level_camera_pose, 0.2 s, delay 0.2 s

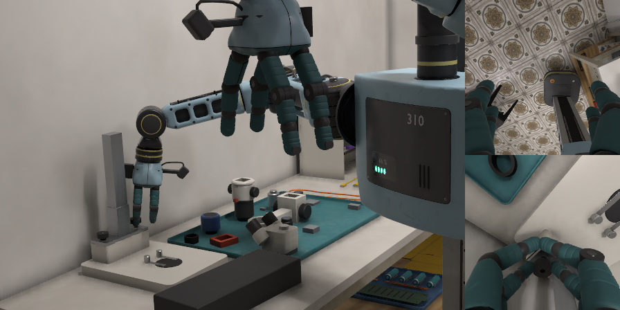R -222 481 1645, -14 99 -2, 11 0 -99, 0, tips 18 -9 127, 19 3 126, -19 17 131, -19 -18 131. L 35 137 771, 0 100 0, -47 0 88, 112, tips 19 66 131, 19 -66 131, -19 -66 131, -19 66 131. Base. Camera 567, -1 20 98, 100 5 0
R444620661486599498511500401000t500500500i500500500m500500500r500500500 L509534443500600500453500588112t500500500i500500500m500500500r500500500 B500500500

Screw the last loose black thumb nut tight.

R444620664487599495540500408029t500485503i500521505m500507500r500493500
